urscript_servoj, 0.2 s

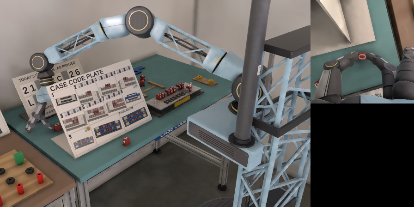R joints -25 63 27 59 -7 75 -33, 652 561 35, -36 8 -93, 22 98 0, 19, tips 0 -23 175, 30 118 163, 0 19 178, -30 119 161. Torso joints 447. Base. Camera -608 1047 830, 67 -56 -48, -64 -77 0
servoj([-0.4391, 1.0953, 0.4788, 1.0331, -0.1191, 1.3026, -0.5843])
rq_move(224)
set_thumb([0.000, -0.023, 0.175])
set_index([0.030, 0.118, 0.163])
set_middle([0.000, 0.019, 0.178])
set_ring([-0.030, 0.119, 0.161])
set_torso([0.447])
set_base([0.000, 0.000, 0.0000])

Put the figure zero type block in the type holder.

servoj([-0.4290, 1.0793, 0.4898, 1.0363, -0.1234, 1.3178, -0.5810])
rq_move(248)
set_thumb([0.000, -0.013, 0.173])
set_index([0.030, 0.110, 0.169])
set_middle([0.000, 0.004, 0.172])
set_ring([-0.030, 0.112, 0.167])
set_base([0.000, 0.000, 0.0001])
